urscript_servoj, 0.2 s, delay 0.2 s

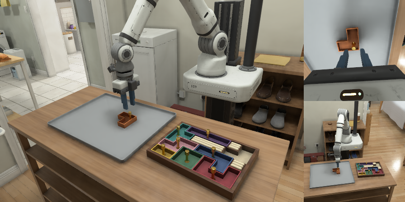R joints 21 32 111 0 37 -108, 523 -174 947, -1 1 -100, -100 5 1, 32. Torso joints 555. Base. Camera 1131 409 1378, -71 -54 -45, -58 81 -6
servoj([0.3613, 0.5606, 1.9404, 0.0075, 0.6477, -1.8920])
rq_move(180)
set_torso([0.555])
set_base([0.000, 0.000, 0.0000])

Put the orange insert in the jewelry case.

servoj([0.3606, 0.5730, 1.9428, 0.0054, 0.6316, -1.8870])
